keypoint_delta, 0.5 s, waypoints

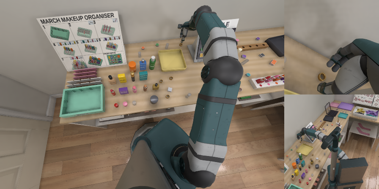R 284 516 631, 0 100 -2, 13 2 99, 38, tips 15 20 125, 21 74 125, 4 73 126. Base. Head 52 69. Camera 605, 0 93 36, 100 0 0

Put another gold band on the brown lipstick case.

R515527521499501497502500505t500501500i500500500m501500500 B500500500
